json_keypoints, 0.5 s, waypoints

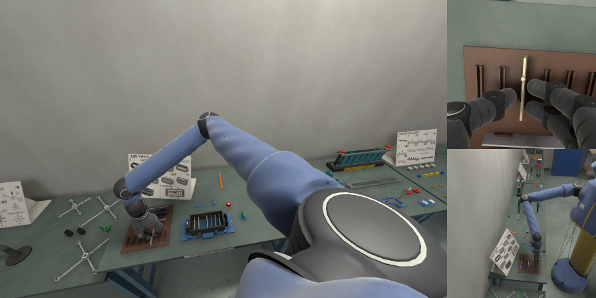R 657 -16 34, 0 0 -100, 52 85 0, 12, tips 0 -18 176, 15 16 178, -15 17 178. Base. Camera 125 -61 875, 61 -52 -60, -65 -76 0
{"arm": {"points": [657.0, -16.2, 154.4, 648.7, -29.8, 34.3, 665.4, -2.4, 34.4], "thumb": [0.0, -18.0, 176.3], "index": [15.2, 16.3, 177.8], "middle": [-15.2, 16.9, 177.9]}, "base": [0.0, 0.0, 0.000]}

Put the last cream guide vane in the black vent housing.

{"arm": {"points": [656.8, -16.2, 153.6, 651.4, -25.4, 33.6, 662.9, -6.6, 33.7], "thumb": [0.0, -12.7, 176.3], "index": [15.2, 10.3, 177.9], "middle": [-15.2, 10.4, 177.9]}}
